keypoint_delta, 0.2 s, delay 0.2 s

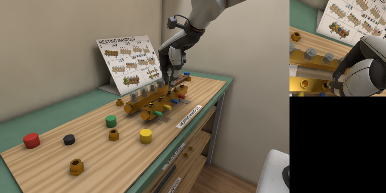R 94 195 585, 0 100 0, -46 0 89, 0, tips 22 53 176, 23 82 178, 9 63 89, -14 60 80, -31 60 72. Base. Camera 321, -1 41 91, 100 2 0

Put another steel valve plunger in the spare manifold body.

R499505502t501514496i502487495m500499500r500500500l501500500
